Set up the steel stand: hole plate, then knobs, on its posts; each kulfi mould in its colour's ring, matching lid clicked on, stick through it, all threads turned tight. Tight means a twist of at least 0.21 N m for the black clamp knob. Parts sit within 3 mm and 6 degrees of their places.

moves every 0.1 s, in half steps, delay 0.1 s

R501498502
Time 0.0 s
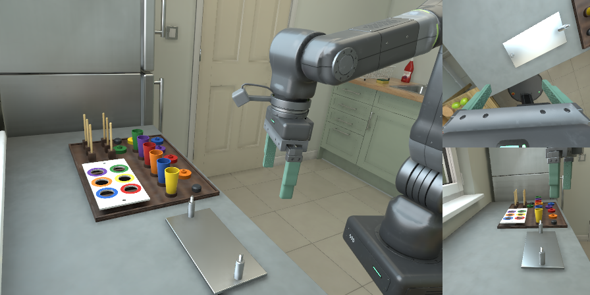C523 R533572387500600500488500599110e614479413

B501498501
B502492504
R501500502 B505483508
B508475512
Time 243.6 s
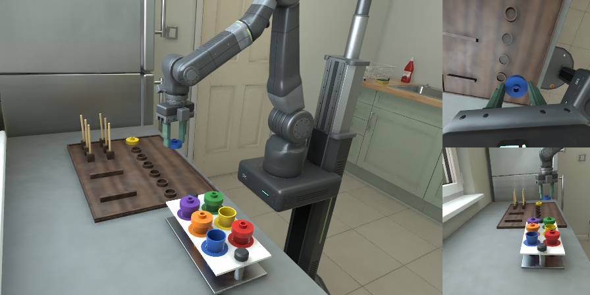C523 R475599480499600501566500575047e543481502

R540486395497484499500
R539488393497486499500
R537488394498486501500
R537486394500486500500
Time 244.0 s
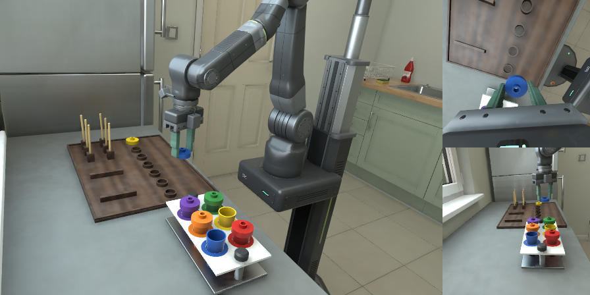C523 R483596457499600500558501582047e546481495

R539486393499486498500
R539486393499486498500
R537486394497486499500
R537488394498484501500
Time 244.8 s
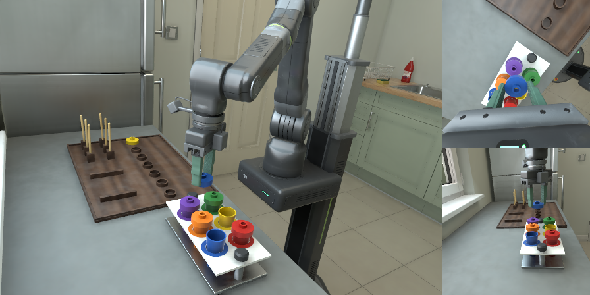C523 R499591411499600500538500592047e548488474

R535496407498488501500
R527506424499490498500
R520516444499492498500
R512518469498494501500
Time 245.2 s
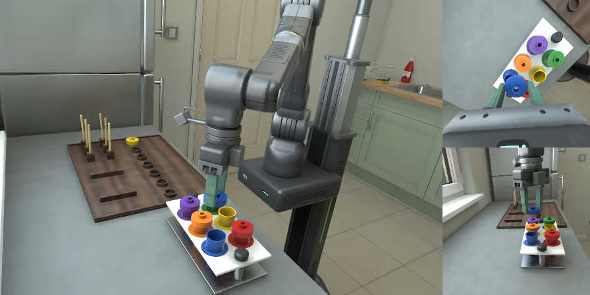C523 R506591392500600500530500595047e549494463

R506516487
hold
hold
hold
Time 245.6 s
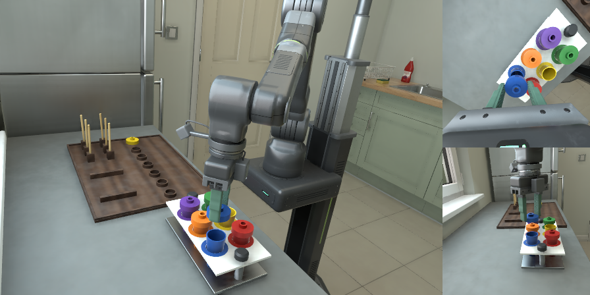C523 R507594389499600499528501596047e549495461

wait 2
R500498504
R499498505
R499498505
hold
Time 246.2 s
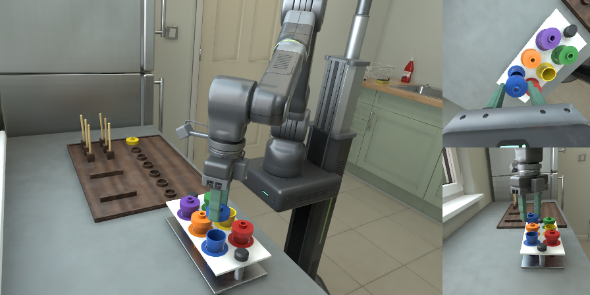C523 R507594389499600499529501596047e549495462

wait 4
R502512503
R502528503
R504542502499500498500
R503550501
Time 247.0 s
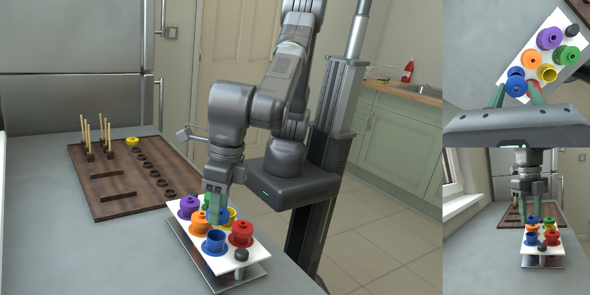C523 R507598389499600499529501596047e548496460

R501544502
R502534503
R502520503500500500500
R501514502
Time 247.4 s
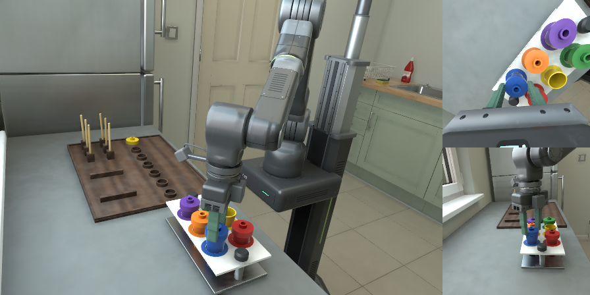C523 R507608389500600499529501596047e547499456

R499510503
R499508503
R501506502
R501506502
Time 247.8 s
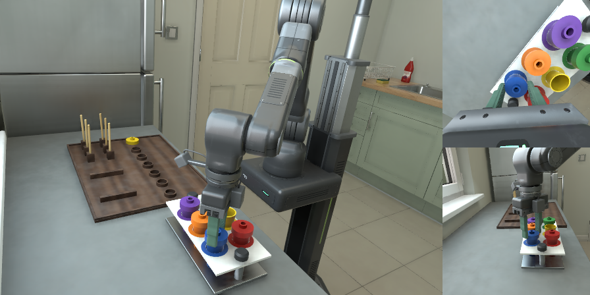C523 R507609389500600500529500596047e547499455

R501508502
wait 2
R501504502500500500515
R501500502
hold
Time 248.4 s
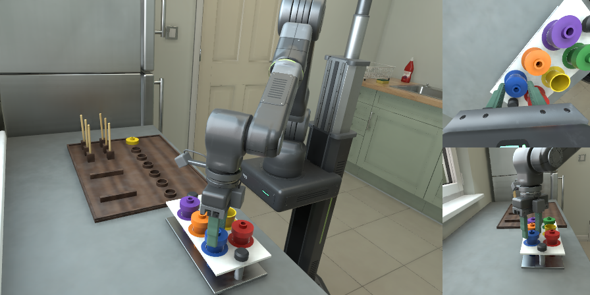C523 R507609389500600500529500596047e547499455

hold
hold
hold
R500486504
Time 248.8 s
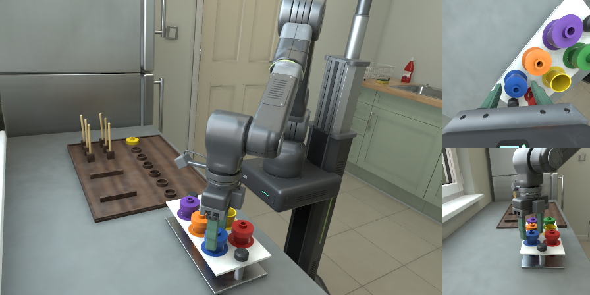C523 R507610389500600500528500596062e547499455

R498472508
R490454522500502500500
R481444542500504500500
R468448568500506500500
